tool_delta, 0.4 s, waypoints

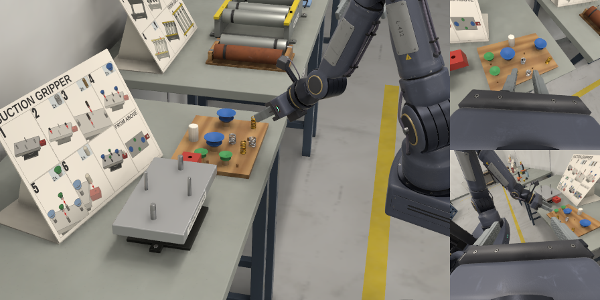R 352 631 1832, -43 27 -86, -85 20 49, 110. L 104 819 1634, -56 62 55, 66 -5 75, 32. Camera 951, 0 49 87, 100 -1 0

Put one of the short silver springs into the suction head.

R500499500500500500500 L483519581504495505500
